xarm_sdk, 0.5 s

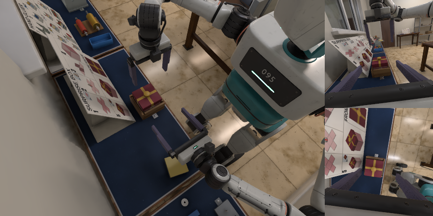R 411 -283 212, 0 0 -100, -100 0 0, 128. L 437 -97 154, 1 -98 -21, -100 -1 0, 128. Camera 640 96 806, -28 -35 -89, -84 55 5
right.set_servo_cartesian([411.0, -283.5, 211.9, -179.9, 0.0, -90.0])
right.set_gripper_position(847)
left.set_servo_cartesian([437.0, -97.5, 154.2, 179.6, -77.8, -89.1])
left.set_gripper_position(850)

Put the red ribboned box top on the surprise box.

right.set_servo_cartesian([410.2, -284.5, 213.5, -180.1, -0.1, -90.0])
left.set_servo_cartesian([437.5, -96.6, 155.7, 179.7, -77.9, -89.2])
